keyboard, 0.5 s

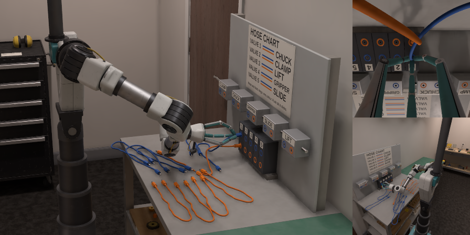R 249 922 2296, 94 17 29, -17 -49 85, 2, tips 0 -6 200, 9 8 199, -3 4 197. Base. Camera 1025, 0 34 94, 100 -1 0

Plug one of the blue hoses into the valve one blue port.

> r5 w4 x2 thumb 0 -4 0 index 2 1 0 middle -1 -6 -1
